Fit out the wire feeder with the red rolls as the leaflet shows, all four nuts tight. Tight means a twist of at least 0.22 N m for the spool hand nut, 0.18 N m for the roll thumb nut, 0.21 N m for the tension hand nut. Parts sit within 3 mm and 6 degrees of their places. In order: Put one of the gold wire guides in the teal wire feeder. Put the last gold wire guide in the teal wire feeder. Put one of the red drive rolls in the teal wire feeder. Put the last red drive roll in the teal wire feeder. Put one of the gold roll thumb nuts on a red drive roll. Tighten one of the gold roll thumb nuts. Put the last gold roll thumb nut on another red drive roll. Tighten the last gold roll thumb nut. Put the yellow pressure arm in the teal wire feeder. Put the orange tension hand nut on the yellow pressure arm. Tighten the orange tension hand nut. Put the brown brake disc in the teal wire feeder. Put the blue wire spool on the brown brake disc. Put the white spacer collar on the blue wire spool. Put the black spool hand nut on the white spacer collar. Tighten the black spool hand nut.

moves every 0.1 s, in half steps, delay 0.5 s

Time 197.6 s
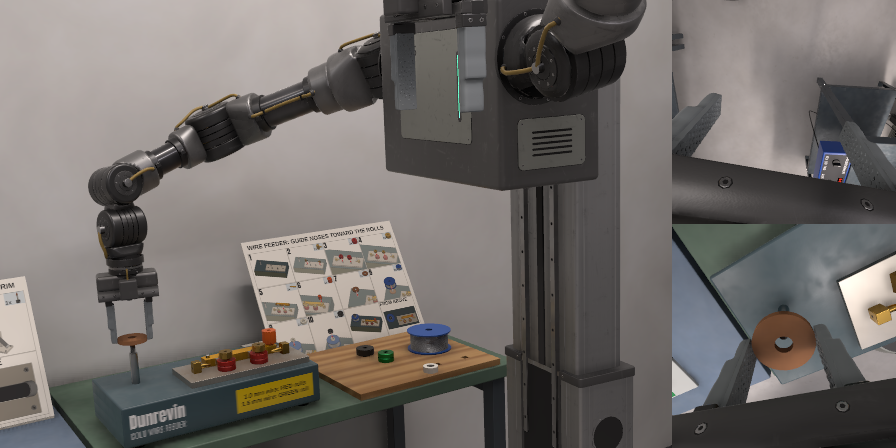C509 R400615664500600500596500527055e443520699 L525504464500600500541500409110e586426482

R500510500
R502510499
R502512499
R500512500
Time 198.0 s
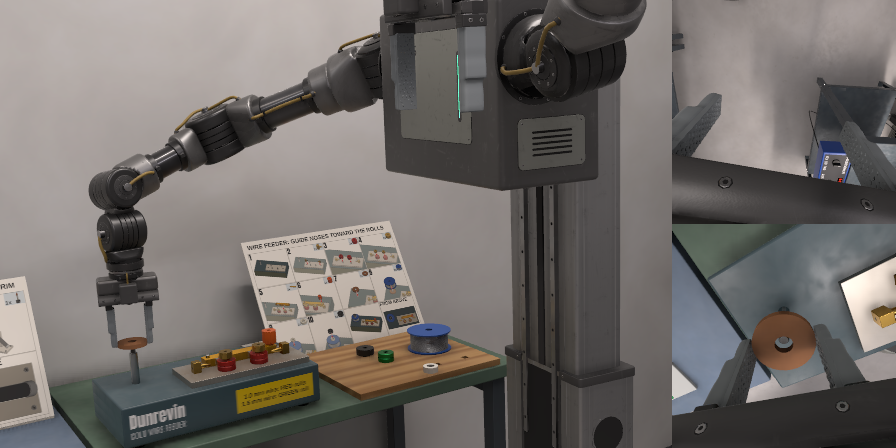C509 R400617664500600500596500527055e443522698 L525504464500600500541500409110e586426482

R500512500
R500510500
R500506500
hold
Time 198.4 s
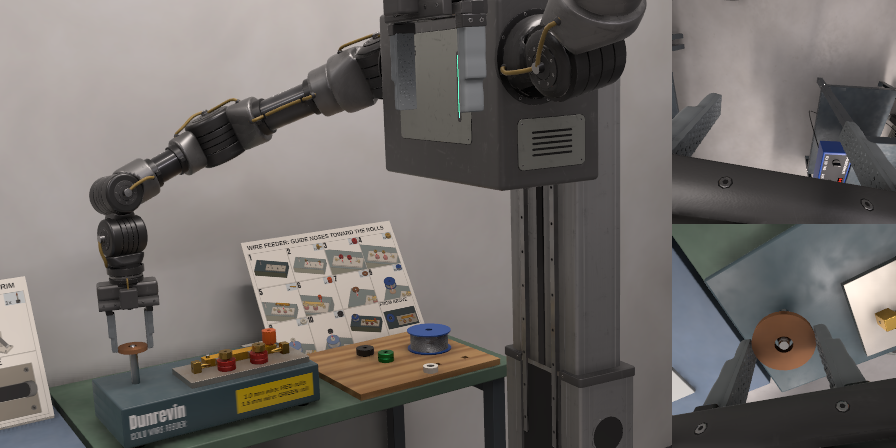C509 R400619664500600500596500527055e443523697 L525504464500600500541500409110e586426482

hold
hold
R500512500
R500528500
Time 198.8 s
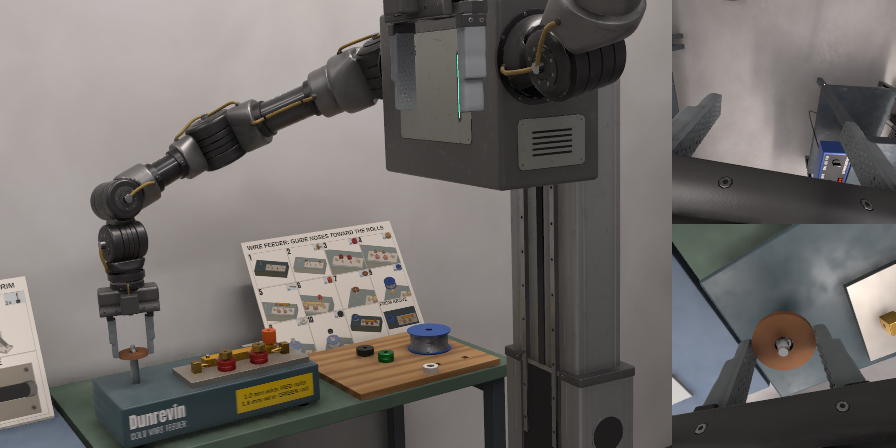C509 R400622664500600500596500527055e443524696 L525504464500600500541500409110e586426482

R500540500
R500544500
R500540500
R502536499
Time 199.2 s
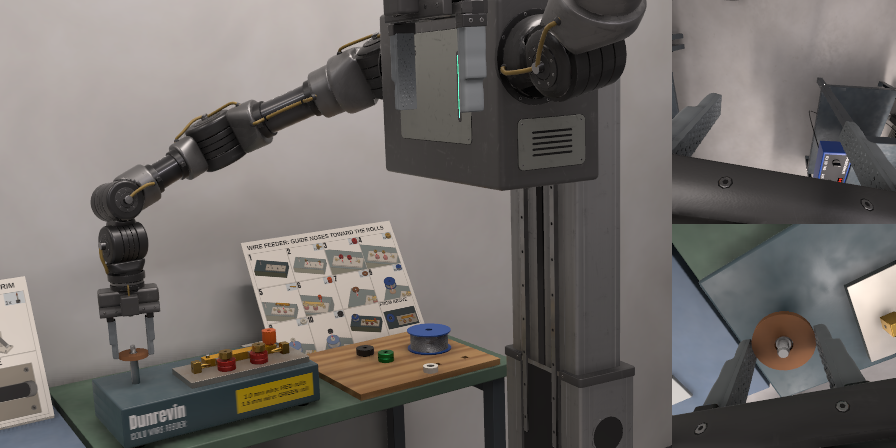C509 R400622664500600500596500527055e443525696 L525504464500600500541500409110e586426482

R501526502
R500518500
R500510500
hold
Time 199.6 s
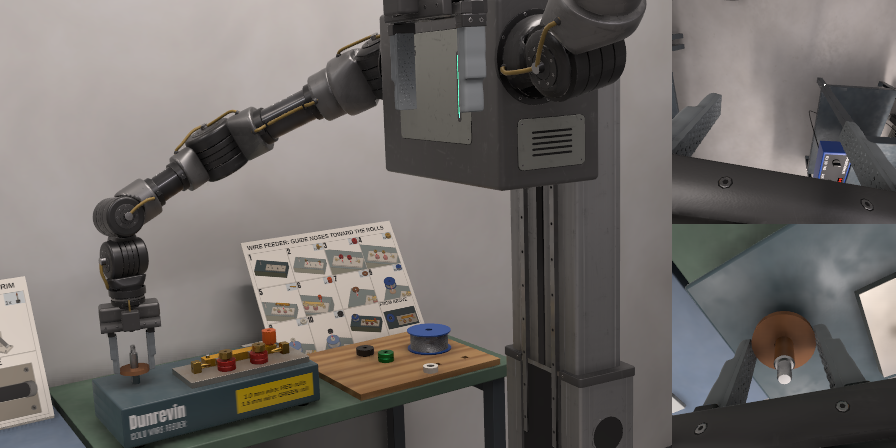C509 R400631664500600499596500527055e444529692 L525504464500600500541500409110e586426482

hold
hold
R498500501
hold
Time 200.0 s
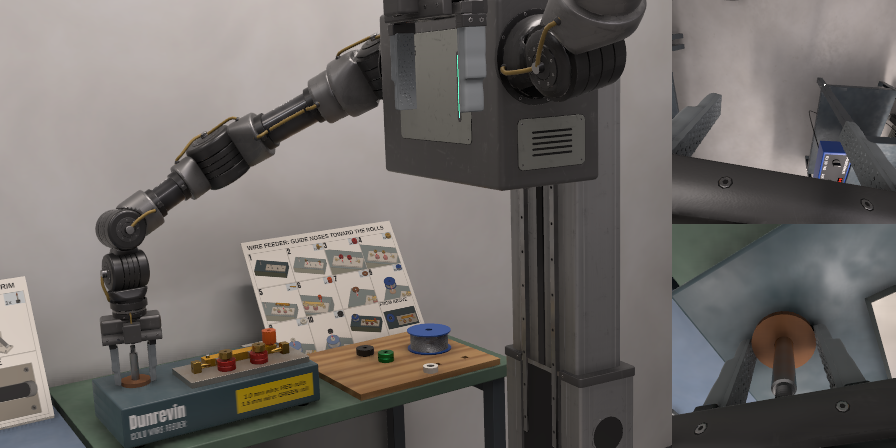C509 R400635664500600500596500527055e444532689 L525504464500600500541500409110e586426482

hold
R500500500
R500500500500500500510
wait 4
R503490505
R507476512
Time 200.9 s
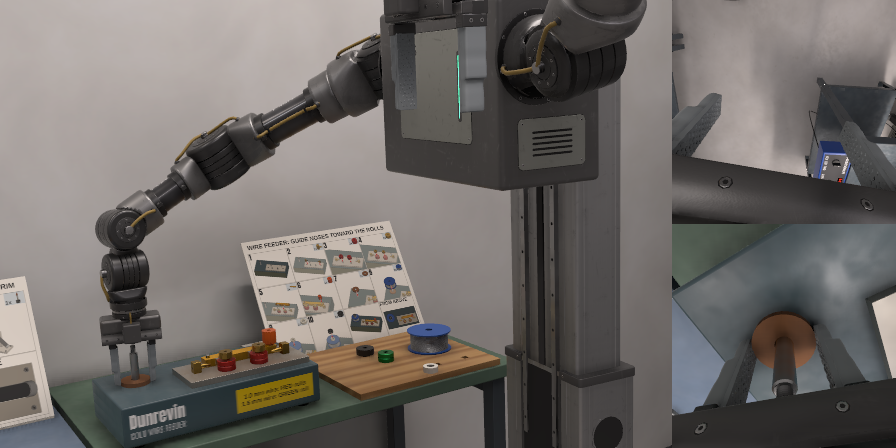C509 R399635664500600499596500527055e444532688 L525504464500600500541500409110e586426482

R517470534
R529474560
R542480584
R551484595
